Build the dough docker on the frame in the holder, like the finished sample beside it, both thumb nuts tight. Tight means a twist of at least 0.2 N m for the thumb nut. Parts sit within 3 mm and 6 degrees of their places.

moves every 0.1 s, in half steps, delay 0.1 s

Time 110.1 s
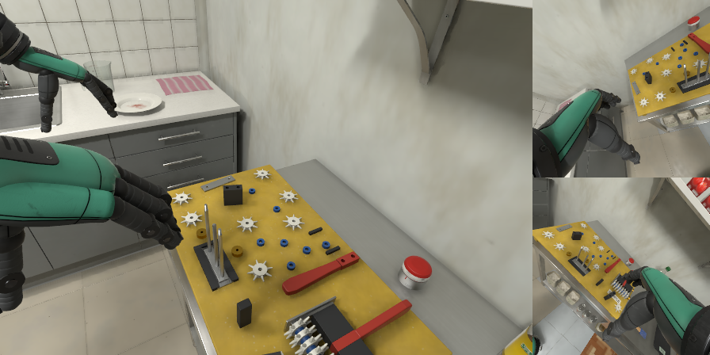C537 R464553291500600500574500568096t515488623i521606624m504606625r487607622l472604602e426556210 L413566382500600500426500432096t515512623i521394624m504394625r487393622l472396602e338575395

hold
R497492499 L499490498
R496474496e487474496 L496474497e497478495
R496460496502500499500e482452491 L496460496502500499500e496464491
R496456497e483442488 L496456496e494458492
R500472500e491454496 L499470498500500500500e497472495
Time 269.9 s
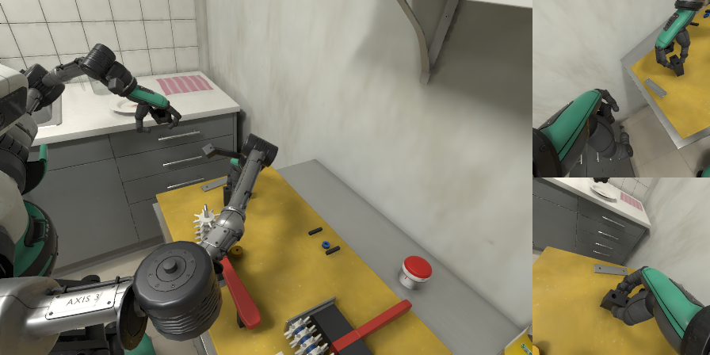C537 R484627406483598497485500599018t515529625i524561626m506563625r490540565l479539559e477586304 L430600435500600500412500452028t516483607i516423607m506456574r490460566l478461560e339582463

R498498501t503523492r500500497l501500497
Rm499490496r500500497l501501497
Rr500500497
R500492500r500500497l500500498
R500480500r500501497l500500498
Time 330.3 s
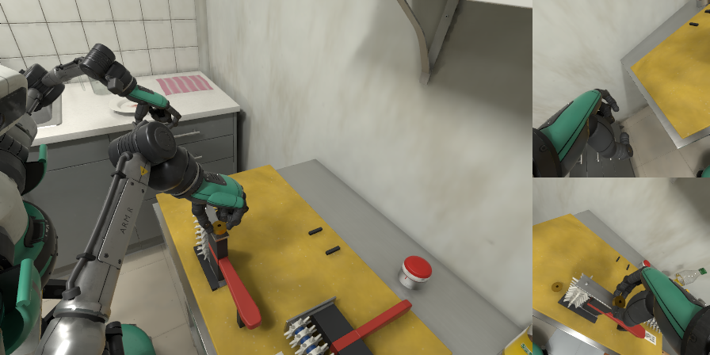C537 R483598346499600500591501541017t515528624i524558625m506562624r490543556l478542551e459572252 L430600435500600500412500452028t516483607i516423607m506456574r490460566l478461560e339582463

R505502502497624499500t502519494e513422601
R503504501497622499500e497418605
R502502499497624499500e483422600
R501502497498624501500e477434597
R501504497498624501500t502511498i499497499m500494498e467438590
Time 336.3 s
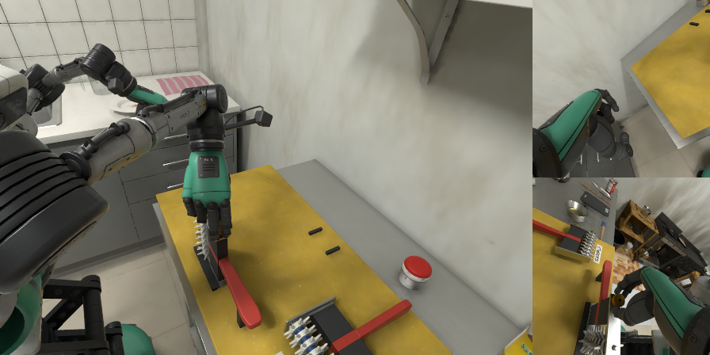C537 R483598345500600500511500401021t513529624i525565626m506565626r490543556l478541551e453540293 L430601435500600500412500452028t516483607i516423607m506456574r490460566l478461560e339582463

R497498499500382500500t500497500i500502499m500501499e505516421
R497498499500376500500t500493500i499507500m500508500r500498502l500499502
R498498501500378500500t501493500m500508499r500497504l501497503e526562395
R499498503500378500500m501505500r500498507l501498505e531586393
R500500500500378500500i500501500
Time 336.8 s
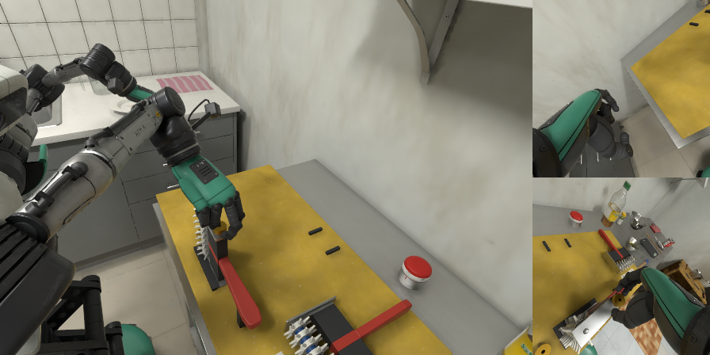C537 R483598346499600500587500451035t514523624i524572625m506572625r490541558l478540553e454547273 L430600435500600500412500452028t516483607i516423607m506456574r490460566l478461560e339582463

R499500498502378499500r500499503e512606400
R496498497502378499500m500499500r500500502l500500502
R498500496501378502500r500500502
R499502498501378502500r500500502l500500502
R499500498503380501500r500500502
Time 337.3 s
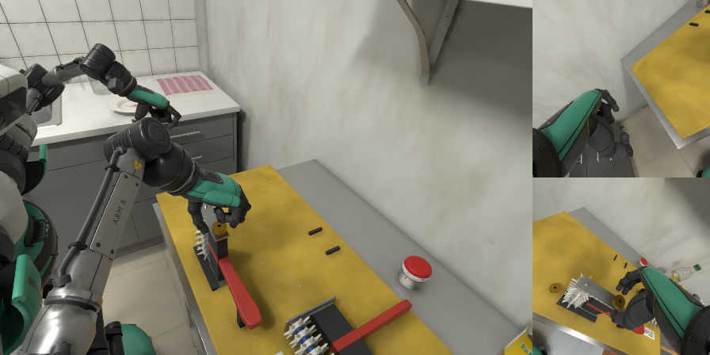C537 R483598345500600499583501556037t515521624i524573625m506573625r490540564l479539558e457572250 L430600435500600500412500452028t516483607i516423607m506456574r490460566l478461560e339582463

R499500498503380501500l500500501
R501500497501382502500e513506512
R501500497501380502500
R499498498500378504500
R500498500500378504500e546478573
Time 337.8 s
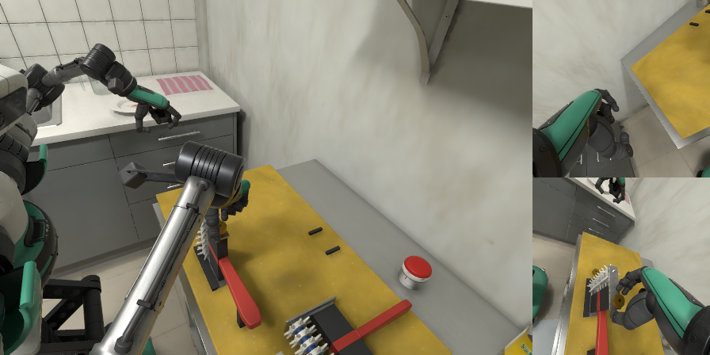C537 R483598345502600499489501599037t515521624i524573625m506573625r490540566l478539559e459578249 L430600435500600500412500452028t516483607i516423607m506456574r490460566l478461560e339582463

R501498502499376503500t500503500i500496500m500496500
R499500503499376503500t500504500i500495500m500495500
R498500501499384503500t500504500i500495500m500495500e540486596
R498500501499408503500t500504500i500495500m500495500
R498498501498436501500t500504500i500495500m500495500
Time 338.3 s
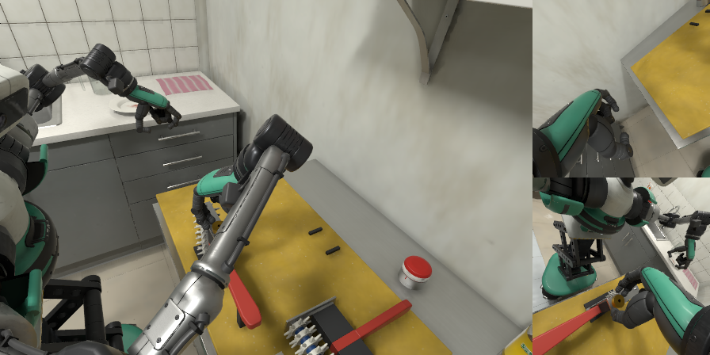C537 R483598344501600501407500536029t515524624i524568625m506568625r490540566l478539559e470574270 L431600435500600500412500452028t516483607i516423607m506456574r490460566l478461560e339582463

R498500501496462502500i500495500m500495500
R500500500498478501500t500501500i500495500m500495500e504494521
Rt500499500i500495500m500499500
Rt500502500i500499500m500498499
Rt500510498i499496499m500495498r500500499l501500499
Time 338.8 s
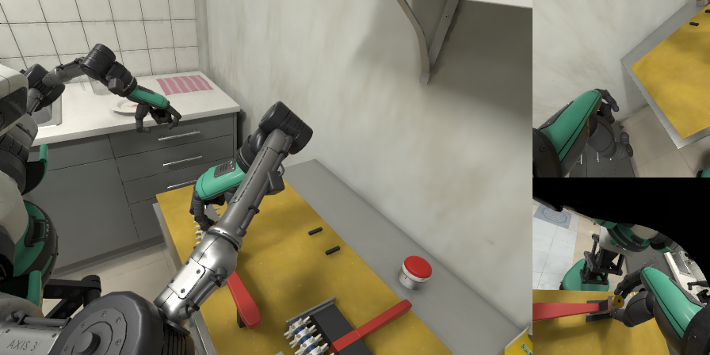C537 R483598345500600501400500502022t515526624i524562626m506563626r490540566l478539559e472573278 L430601435500600500412500452028t516483607i516423607m506456574r490460566l478461560e339582463

Rt501518495i498493497m500492497r500500497l501500497
R500500500500514500500t501521494i498491497m499490496
R498500501500556500500t501518495r500500497l501500497
R496500502500596500500t500512497i499494498m500493497r500500497e476502425
R497500504500616500500m500493497r500500497l501501498
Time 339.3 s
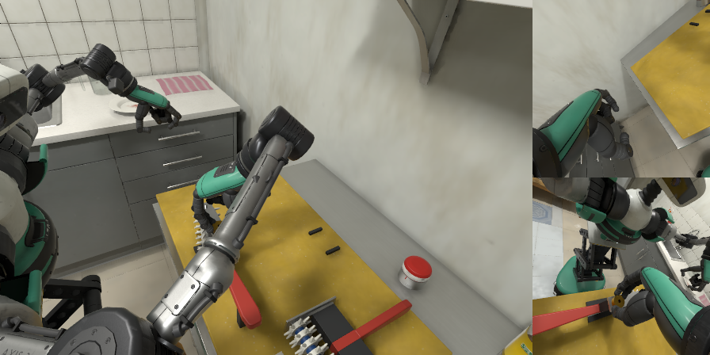C537 R483598345500600500404500528018t515528624i524561625m506562625r490540562l479539556e471574274 L431601435500600500412500452028t516483607i516423607m506456574r490460566l478461560e339582463

R499500503500618500500t501515496i499494498r500500497l500500498
R500502504500618500500t501517495i499493498m499492497r500500497l500500498
R500502504502618499500t502519494i499493497m500491496l500501498e452514423
R500500504502618499500t502520494m500491496r500501498
R500500504502618499500l500501499
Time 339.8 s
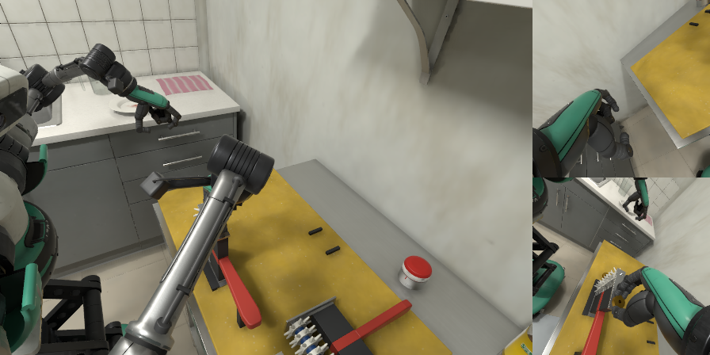C537 R483598345501600499479501598018t514528624i524559625m506562625r490540558l479540552e461577252 L430600435500600500412500452028t516483607i516423607m506456574r490460566l478461560e339582463

R502500504502618499500l500501499
R502500504502618499500r499501499
R502500504500618500500e498462514
R502500504500618500500
R502500504500618500500t505519494m499490496r500501499l500501499
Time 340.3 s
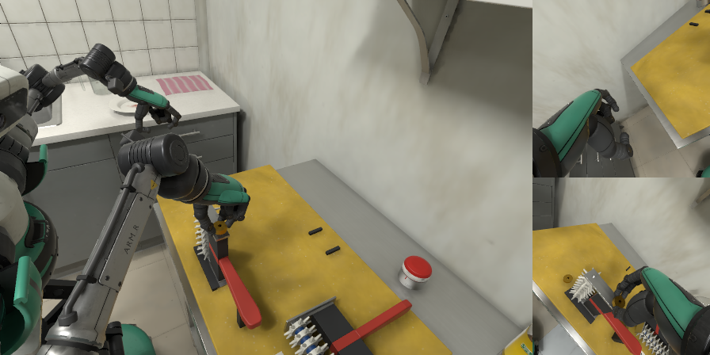C537 R483598346500600500575500566018t513528624i524559624m507562625r490542557l479541551e456575247 L430600435500600500412500452028t516483607i516423607m506456574r490460566l478461560e339582463

R504500503498618501500e514418576
R504500503497620499500
R503500501497620499500
R501500502497620499500e508436606
R500500500496618502500e501444605
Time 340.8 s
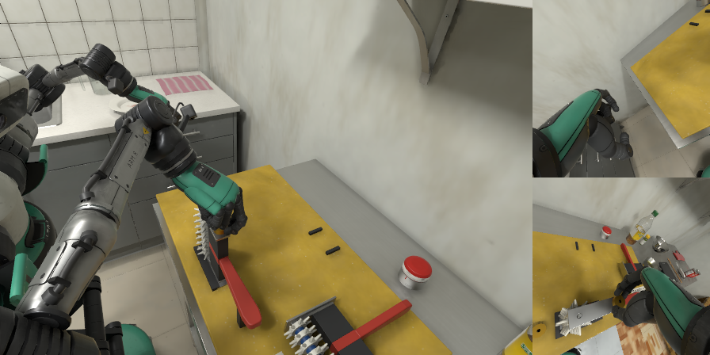C537 R484598346500600502594500465017t514529624i524560624m506563625r490542556l478542550e459557266 L430600435500600500412500452028t516483607i516423607m506456574r490460566l478461560e339582463

R500500500496618502500e487446598
R499500498496620502500t502512497i499495499m500493498e474448591
R499500498496620502500t500503500i500499500m500498500e464450585
R498500501498590501500t500499500i500501500m500501500e465460565
R499500503500502500500t500499500i500501500m500501500
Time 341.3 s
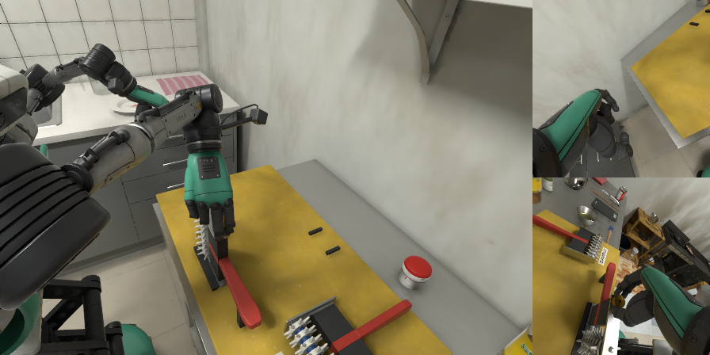C537 R484598345500600500516500401019t514528624i524561625m506564626r490542556l478542550e455543289 L430600435500600500412500452028t516483607i516423607m506456574r490460566l478461560e339582463

R499500503501422502500t500498500i500502500m500501500e487494462
R499498503499384503500t500497500i500502500m500501500e504514428
R497498504498376501500t500493500i500508500m500507499r500499502l500499501
R497498504500376500500i500509500m500508499r500497503l501498505e527558397
R495500503500378500500t501496500m500506499r500499506l500499504e531582393
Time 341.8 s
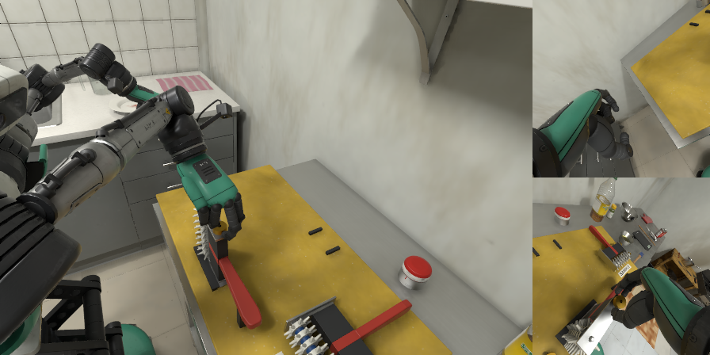C537 R484598346500600500580500440031t514523624i524567625m506570625r490541557l478541551e453543280 L430600435500600500412500452028t516483607i516423607m506456574r490460566l478461560e339582463

R496500500500378500500i500503500m500501500r500500504l500500504
R497500499500378500500i500502500r500500503l500499504e515606401
R496498497502378499500r500500502
R497500495501380502500r500500502l501499503
R498500496501382502500r500500502
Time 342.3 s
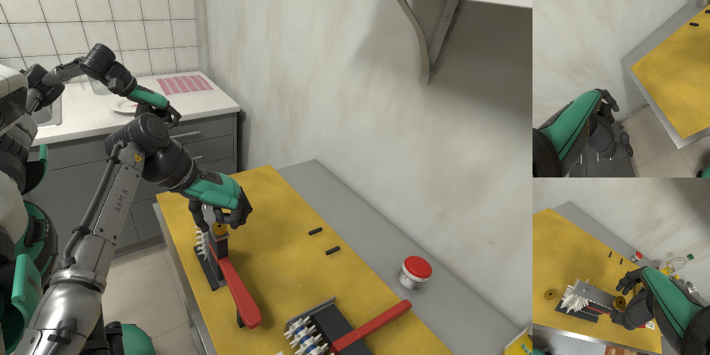C537 R483598346500600499589500545037t515521624i524573625m506573625r490540563l478539558e458567254 L430600435500600500412500452028t516483607i516423607m506456574r490460566l478461560e339582463

R499500498501384502500r500500502
R499500498501384502500r500500502
R499500498502382504500e510512506
R502500499502380504500
R502500499502378504500
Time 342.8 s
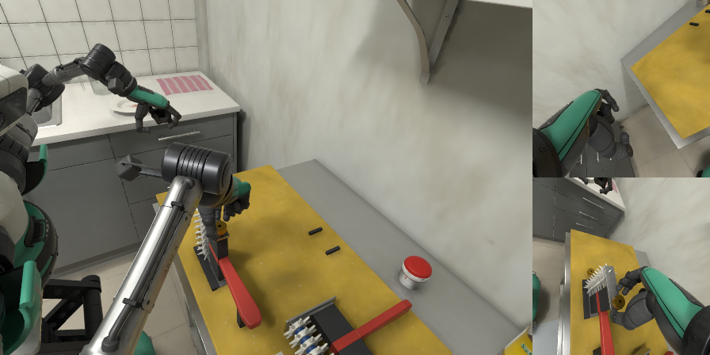C537 R483598345501600499504501600038t515520624i524573625m506573625r490540566l479539559e457579247 L430600435500600500412500452028t516483607i516423607m506456574r490460566l478461560e339582463

R501498502500378504500e544478570
R501498502499378503500t500502500i500498500m500498500
R500498500499376503500t500504500i500496500m500495500
R498500501499380503500t500504500e541486598
R498500501497402504500t500504500i500496500m500495500
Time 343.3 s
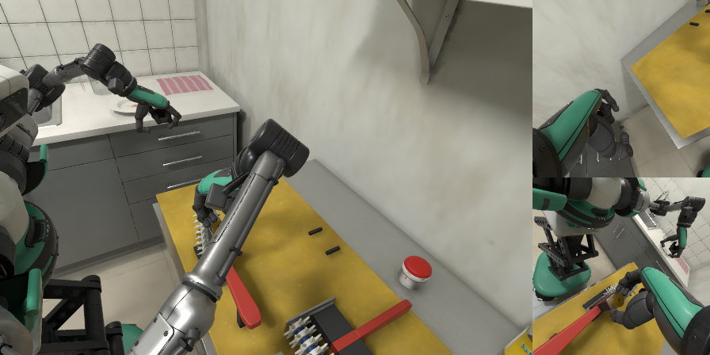C537 R484598345501600501413501549032t515523624i524570625m506569625r490540566l479539559e468575265 L430600435500600500412500452028t516483607i516423607m506456574r490460566l478461560e339582463

R498498501497430504500t500503500i500496500m500495500
R498498501496456502500t500503500m500495500
R500500500498476501500t500503500i500496500m500495500e502490521
R500500500498490501500t500504500i500496500m501500500
R499498498t500504500i499501500m500501500
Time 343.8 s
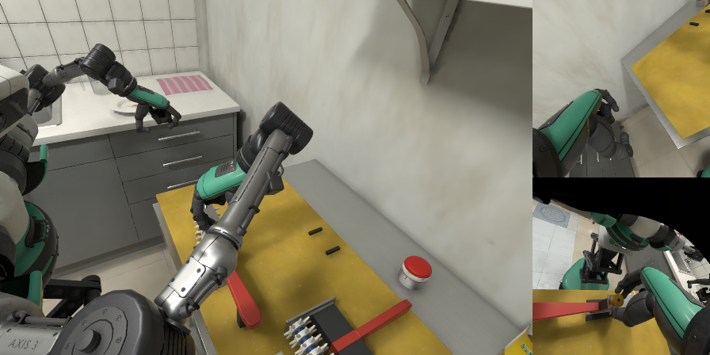C537 R483598345500600501400500503022t515528624i524565625m506563626r490540566l479539559e472573278 L430601435500600500412500452028t516483607i516423607m506456574r490460566l478461560e339582463

Rt500503499i499499500m500497499
Rt500509498i499495499m499493498r500500498l500500498
Rt501513496i499492498m500491497r500500497
Rr500500497l501500497
Rt501514496i499493498m500492497r500500497
Rr500500497l501501498
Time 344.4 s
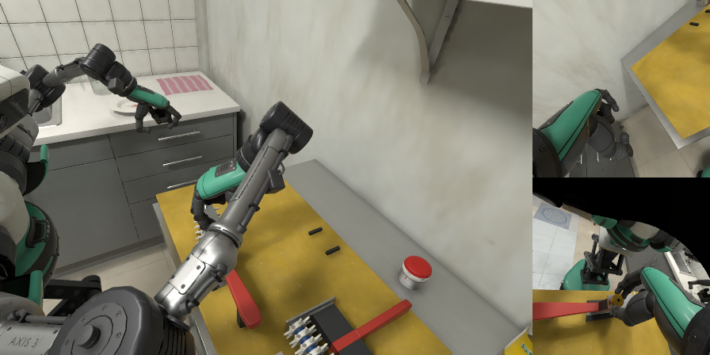C537 R483598345500600500400500502019t515529624i524564625m506562625r490540563l479539557e472572279 L430600435500600500412500452028t516483607i516423607m506456574r490460566l478461560e339583463

R499498498r500500497l500500498
Rr500500497l500500498
hold
Rr500501497l500501498
R499498498500524500500
R499498498500570500500
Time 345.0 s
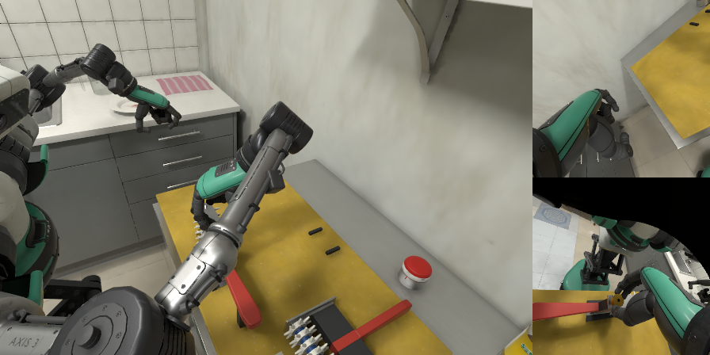C537 R483598345500600500400500503019t515529624i524564625m506562625r490540559l479540553e472572279 L430600435500600500412500452028t516483607i516423607m506456574r490460566l478461560e339583463

R499498498502606499500r499501499l500501498e474512412
R498498496502618499500t502516496i499493498m500492497
R497498499500618500500t503517495i499492498m500491497r500501499l500501499e454510404
R497498499500618500500t504519494i498491498m499490496r500502499
R498498501502618499500
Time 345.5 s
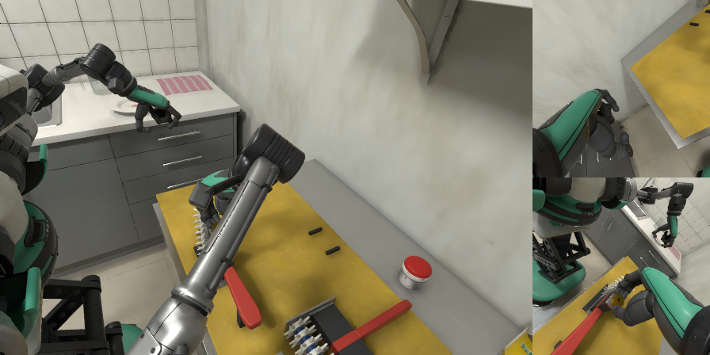C537 R483598345500600499437501577018t514530624i524563625m507562625r490542556l478542551e465575259 L430600435500600500412500452028t516483607i516423607m506456574r490460566l478461560e339582463

R498498501502618499500i498491497
R496500500502618499500
R496500502502620499500e476498474
R497498504502620499500
R497498504499618498500e501456520
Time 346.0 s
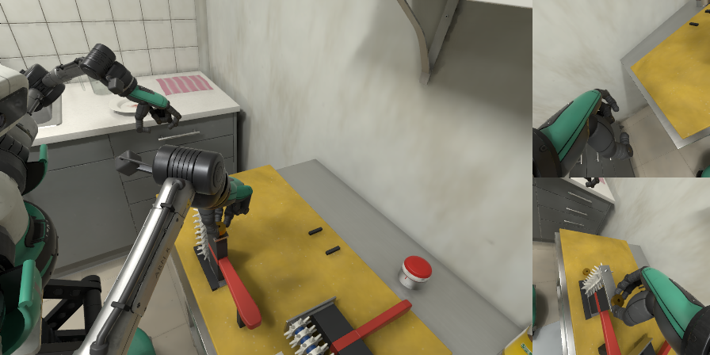C537 R483598345499600499537501593018t514530624i524563625m505561625r490543556l478542551e456578246 L430600435500600500412500452028t516483607i516423607m506456574r490460566l478461560e339582463

R498500505499618498500
R498500505499618498500
R498498505499618498500e515414582
R498500505497620499500
R499498503497620499500
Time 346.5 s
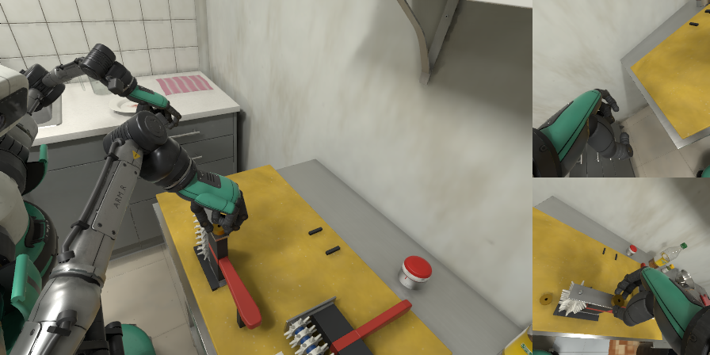C537 R483598345499600501599501512018t514530624i524563625m505561625r490543556l478542551e458563257 L431600435500600500412500452028t516483607i516423607m506456574r490460566l478461560e339582463

R499500503497618499500e506440605
R499500503497618499500e493442602
R500498504498620501500e482444597
R500498504498620501500t502510497i499495498m500495498e470444591
R499498503497618499500t499500500i500499500m500499500e462450584
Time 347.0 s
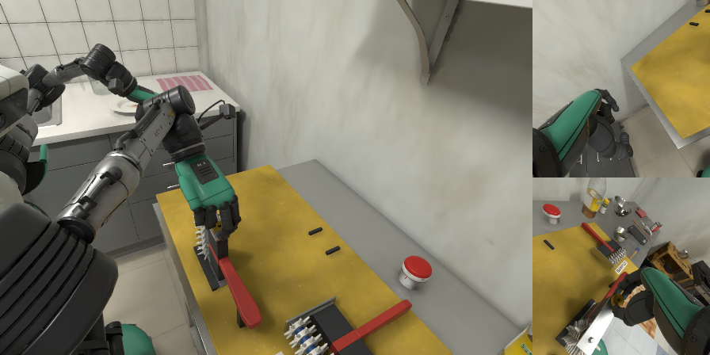C537 R483598345499600501558501418018t514530624i524564625m505562625r490543556l478542551e458547282 L430600435500600500412500452028t516483607i516423607m506456574r490460566l478461560e339582463

R499498503499566498500t500499500i500501500m500501500e467464550
R501498502500474500500t500498500i500501500m500501500
R500500500501406502500t501498500i500501500m500501499e491496446
R497500499500380500500t500497500i500502500m500502500e508522418
R498500501500376500500t500493500i500507500m500510500r500498504l500499503
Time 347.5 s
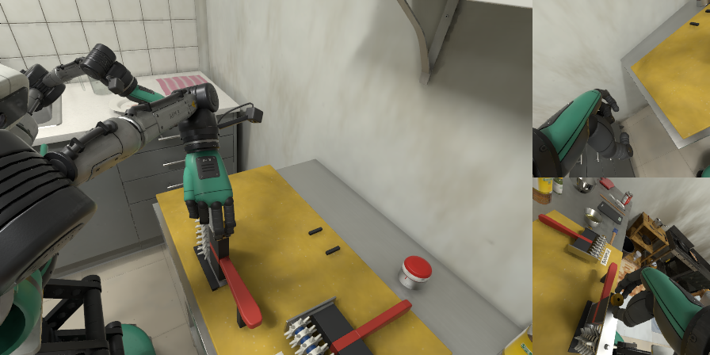C537 R484598346499600500541500409023t514528624i524567626m505564626r490543556l478542551e452540288 L430601435500600500412500452028t516483607i516423607m506456574r490460566l478461560e339582463

R499500503500378500500t501494500m501510499r500499503e527566394
R498498501500378500500i500504500m501506499r500498506l501498506e528588392
R497500499502378499500m501501500l500499503e523604394
R498502496502378499500r500500504l500500503
R498500496500378500500m500499500r500500502l500500502
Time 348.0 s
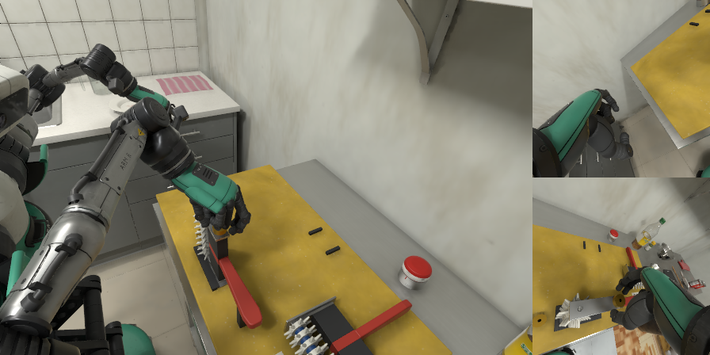C537 R483598346499600499600501498037t515521624i524573626m506574625r490541562l478540556e458558261 L430601435500600500412500452028t516483607i516423607m506456574r490460566l478461560e339582463

R497500499500378500500m500499500r500500502
R497500499501378502500r500500502
R499500498501380502500r500500502l501500501
R501500497502382504500
R502500499502382504500
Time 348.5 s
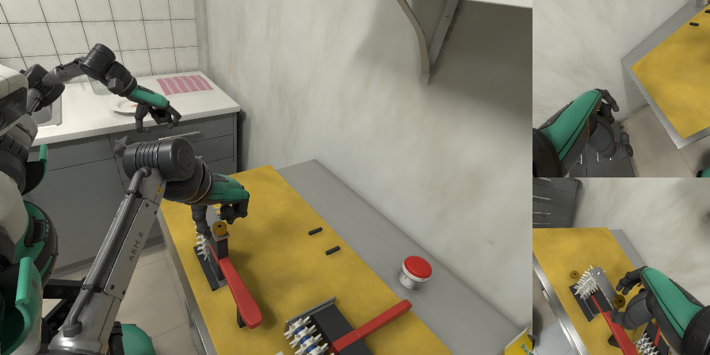C537 R482598345501600498547501588037t515521624i524573626m506573625r490541565l478540559e456577246 L430600435500600500412500452028t516483607i516423607m506456574r490460566l478461560e339582463

R500500500502380504500l500499501e528488537
R500500500502378504500
R500498500501376502500
R501500502499376503500t500504500i500494500m500495500
R501500502497376504500e546482600
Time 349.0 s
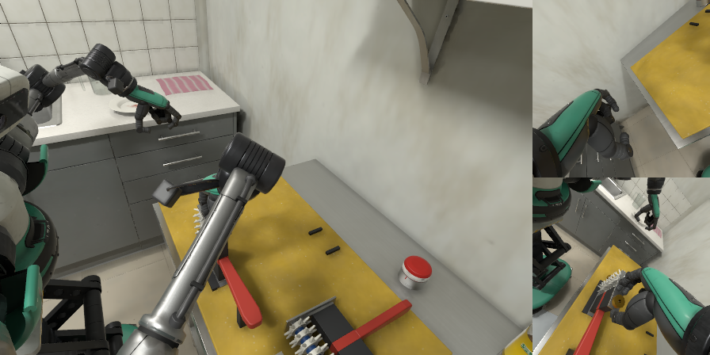C537 R483598344502600500444501583037t515521624i524573626m506573625r490541566l479539560e464576256 L430600435500600500412500452028t516483607i516423607m506456574r490460566l478461560e339583463

R501500502497388504500t500504500i500494500m500495500
R499498503499414503500t500503500i500494500m500495500
R498500501499442503500t500503500i500494500m500495500e512488550
R497500499496464502500t500503500i500494500m500495500
R497498499497482499500t500499500m500495500
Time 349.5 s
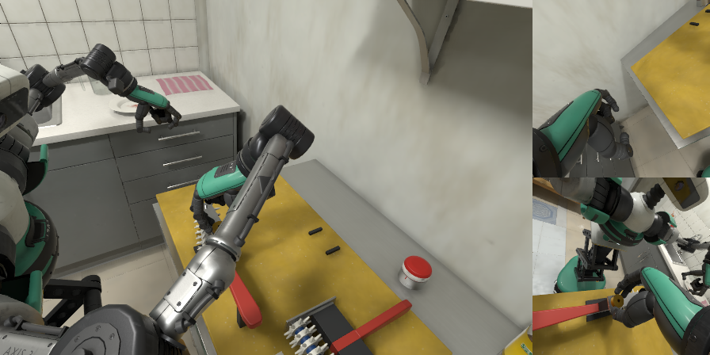C537 R483598345500600502401500510023t515526624i524563626m506565625r490541566l479539560e472573276 L430601435500600500412500452028t516483607i516423607m506456574r490460566l478461560e339583463

Rt500502499i499497499m500499499
Rt500511498i498494498m500497498r500500498l500501498
R501500497498500501500t501519495i498491497m500494497r500500497l501500497
Rt502521494i498490496m500492496r500500497l501501497
Ri498488496m499491496r500500497l501501497
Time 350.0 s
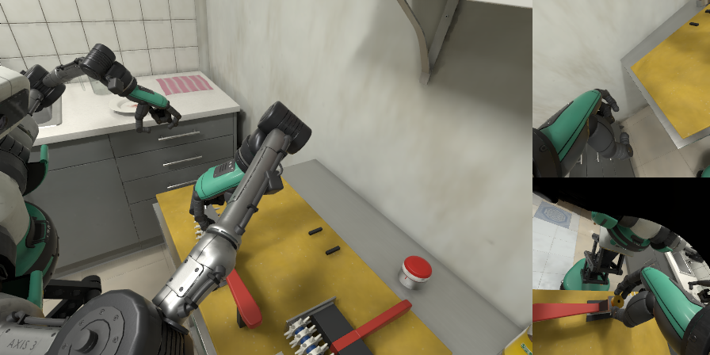C537 R483598345500600500400500502020t515527624i524562626m506562625r490541564l479539558e472572278 L430600435500600500412500452028t516483607i516423607m506456574r490460566l478461560e339583463

R497498499500522500500t502517495i499489496m499492497r500500497
R497498499500566500500t502513496i499491497m500494498r500500497l500500498
R498498501500602500500t502514497r500500497l500500498e475510419
R498500501502616499500t502515496l500500498
R498498501502618499500t503517495i498491497m500493497r500501497l500501498
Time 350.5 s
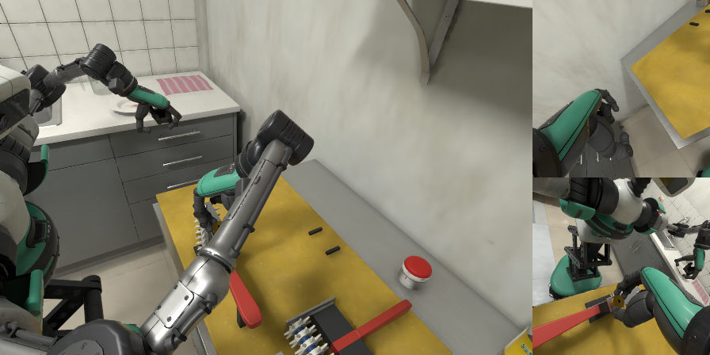C537 R483598345500600499409501542019t514527624i524561625m506562625r490541560l479540554e469574269 L431601435500600500412500452028t516483607i516423607m506456574r490460566l478461560e339583463

R499500503502620499500t504520494i498490497m499492497l500501498e453518412
R500500504503620501500i498489497m499491497
R500500504502618499500t504520494r499501499l500501499
R500500504502618499500e465504457
R500500504502618499500
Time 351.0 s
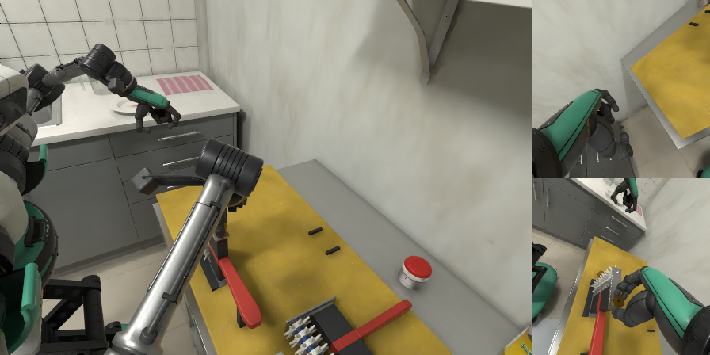C537 R483598345500600499493501600019t514527624i524561626m506561625r490542557l478541551e459578249 L430600435500600500412500452028t516483607i516423607m506456574r490460566l478461560e339582463

R500500504502618499500
R501500506500618500500
R501500506499620498500e509440540
R500500504499620498500
R502500504499620498500e513418579
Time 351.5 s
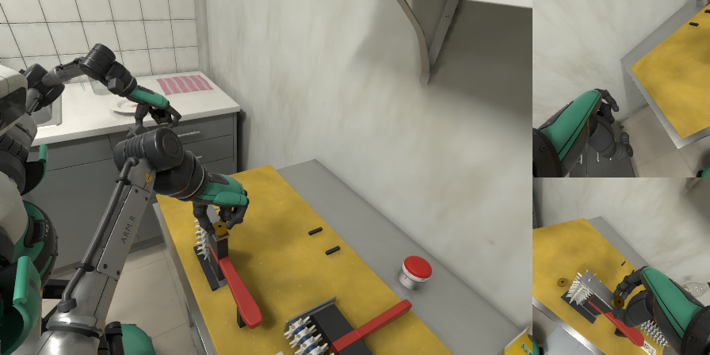C537 R483598346499600500584501554018t513527624i524559626m506561625r490542557l478542551e457571250 L430600435500600500412500452028t516483607i516423607m506456574r490460566l478461560e339582463

R502500504497618499500t506521494i498491497r500501499
R503500501497618499500e509426603
R502500499497620499500
R500500500497620499500e498446602
R500500500498618501500e485448595
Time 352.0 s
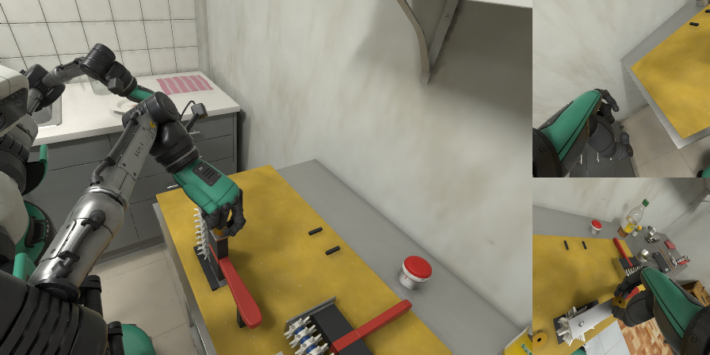C537 R484598346499600501588501452017t515529624i524559626m506562625r490543556l478542551e459553272 L430600435500600500412500452028t516483607i516423607m506456574r490460566l478461560e339582463

R500500500498618501500t502511497i499495498m500494498e471446589
R500500500498620501500t500501500i500499500m500499500e464450585
R499498503497576499500t500499500i500501500m500501500e466462557
R500500504500484500500t500498500
R499500503500410500500t500497500i499501499m500500499e487494453
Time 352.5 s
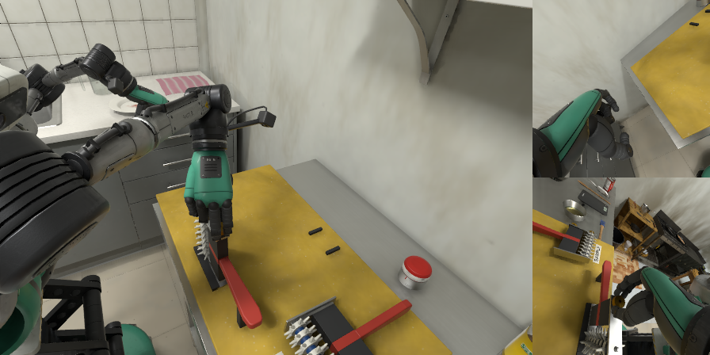C537 R484598345500600500510500401020t515528624i524561626m506565626r490543556l478542551e453541293 L430600435500600500412500452028t516483607i516423607m506456574r490460566l478461560e339582463

R499500503500380500500t500496500i499501499m500501499e505518421
R497500504500376500500t500492500i500510499m500507499r500499502l500499501e521544404
R497500504500376500500t500494500i500512500m500509499r500498506l501498505e527564394
R496500502500376500500t500497500i500508500m500506500r500499505l500499503e526580391
R496500500502378499500m500502500l501498503e523600394
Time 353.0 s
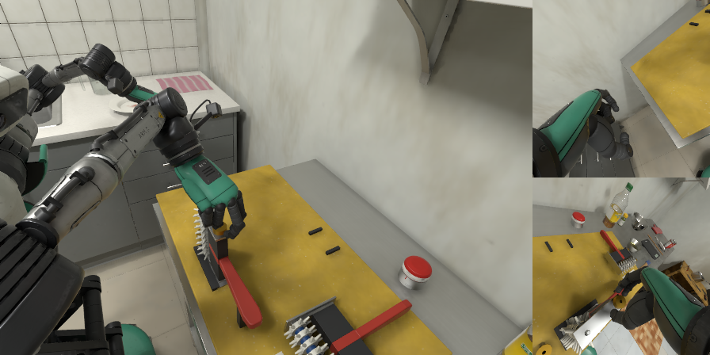C537 R484598346499600500588501453036t515521624i524571625m506572625r490541559l478541553e455548273 L430600435500600500412500452028t516483607i516423607m506456574r490460566l478461560e339583463

R495500498502378499500r500500502l501498503
R496500497500378500500m500499500r500500502
R497500499500380500500r500500502
R497500499503382501500r500500502l500500501
R499500498503382501500r500500502l500500501
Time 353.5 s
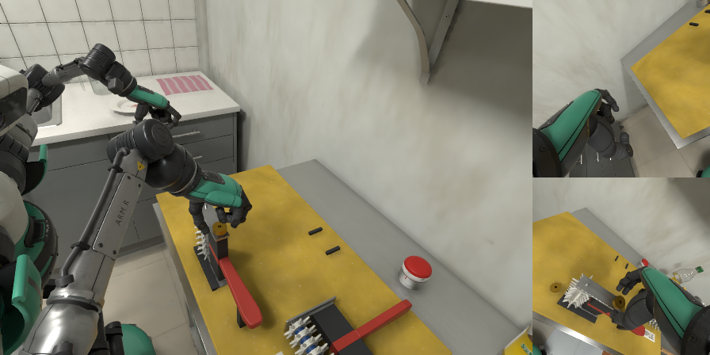C537 R483598346500600498582501558038t515520624i523573625m506573625r490541563l479538558e457572250 L430600435500600500412500452028t516483607i516423607m506456574r490460566l478461560e339582463

R501500497501384502500
R501500497501384502500r500499501l500501501e513506513
R500500500502380504500r500499501
R500500500502378504500
R500500500500376504500e545480571
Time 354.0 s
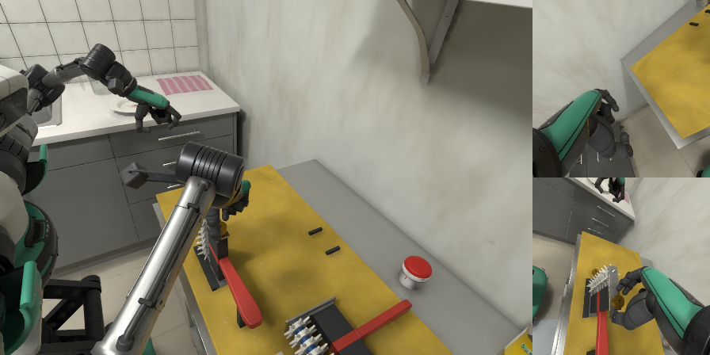C537 R483598345502600499489501599038t515520624i523573625m506573625r490540566l478539559e459578249 L430600435500600500412500452028t516483607i516423607m506456574r490460566l478461560e339582463

R502500499499376503500t500503500i500497500m500497500
R501498502499376503500t500505500i500496500m500496500
R499498503499384503500i500496500m500496500e538484597
R499498503499408503500t500504500i500496500m500496500
R498498501496436502500t500503500i500496500m500496500
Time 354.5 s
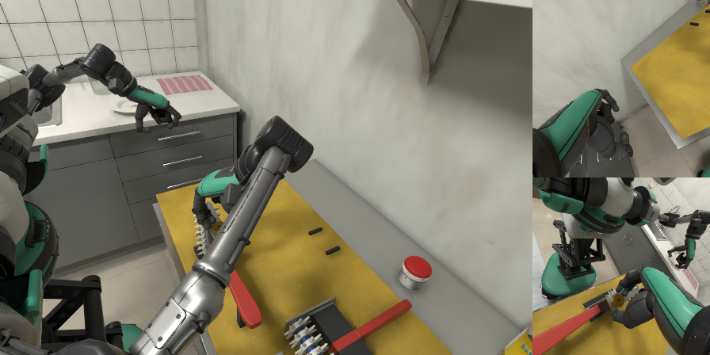C537 R484598345501600501407500536030t515524624i523569625m506569625r490540566l478539559e470574270 L431600435500600500412500452028t516483607i516423607m506456574r490460566l478461560e339583463

R497500499496462502500t500503500i500496500m500496500
R500500500498480501500t500504500i500496500m500496500
R500500500t500504500i500496500m500496500
Rt500501500i500499500m501500500
Rt501508498i499496499m500497499r500500499l501500499
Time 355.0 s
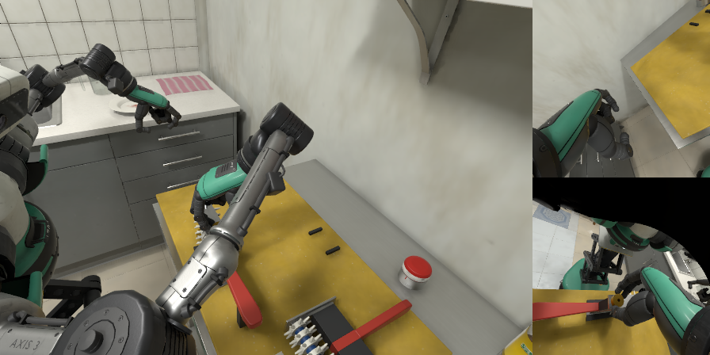C537 R484598345500600501400500503021t515528624i524565626m506564625r490540566l478539559e472573279 L430600435500600500412500452028t516483607i516423607m506456574r490460566l478461560e339583463

Rt501516495i499493498m500493497r500500497l501500497
R500500500500498500500t502519494i499491497m499491496
R500500500500500500500r500500497l501500497
R497500499500534500500t501518494i499490497m500490497r500500497
R497500499499580498500m500491497l500500498e481500436
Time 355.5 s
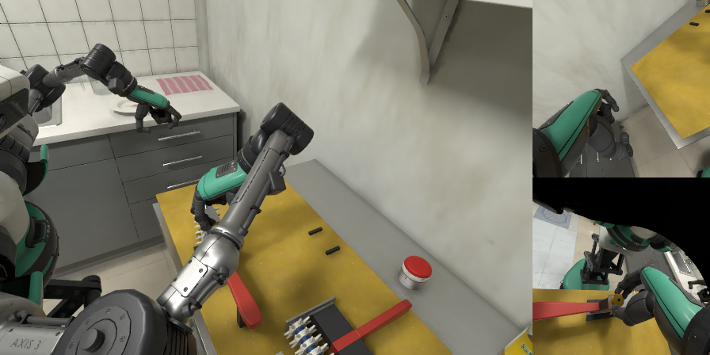C537 R484598345500600500400500505018t516530624i524564625m505563624r490540562l479539556e472573279 L430600435500600500412500452028t516483607i516423607m506456574r490460566l478461560e339583463

R496500497500608500500t501519494i498490497r500500497l500500498
R496498497502616499500
R497498499502618499500t503519494r500501497l500501498e455516406
R498500501500618500500
R498500501503618501500
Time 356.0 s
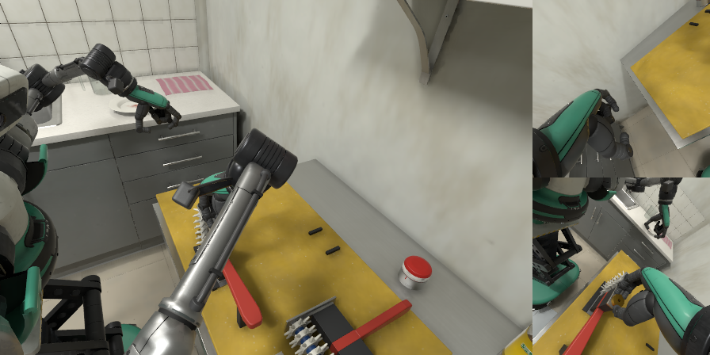C537 R483598345501600499449501586018t514530624i524563625m505562625r490540558l479540553e465576258 L430600435500600500412500452028t516483607i516423607m506456574r490460566l478461560e339582463

R496498500502618499500t504519494r500501499l500501499
R496498502502618499500e466506459
R497500504500618500500
R497500504499618498500r499501499l500501499
R497498504499618498500e505456522
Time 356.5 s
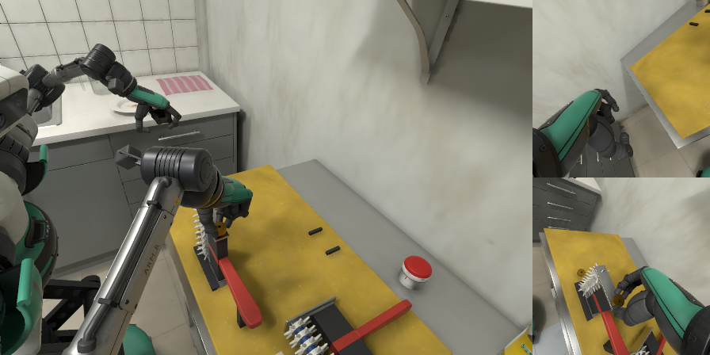C537 R483598345499600500550501586018t514530624i524563625m505562625r490541557l478541551e456578246 L430600435500600500412500452028t516483607i516423607m506456574r490460566l478461560e339582463

R498498505499618498500
R498498505499618498500e515422566
R498500505499618498500
R500500504497618499500t506519494r500501500e513420597
R500500504497602499500
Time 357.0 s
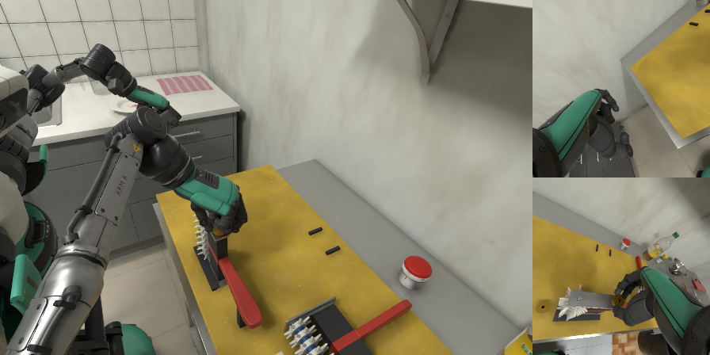C537 R483598345499600501600501498018t513530624i524563625m505562625r490542556l478542551e458563258 L430600435500600500412500452028t516483607i516423607m506456574r490460566l478461560e339583463

R500498504496578497500
R501498502497564499500
R501498502498560501500e501474555
R500498504498560501500e489462553
R499498503498560501500e485464550
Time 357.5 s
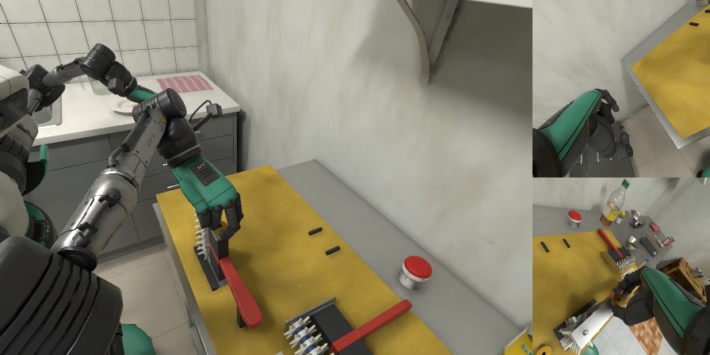C537 R484598345499600500577501436018t515531624i524564625m505563625r490543556l478542551e460552275 L430600435500600500412500452028t516483607i516423607m506456574r490460566l478461560e339582463

R499498503499560498500
R499498503499560498500e488476547
R501500502498560501500t504518494i498489496e479468547
R501498502500560500500e477470543
R500498500500560500500e481478539
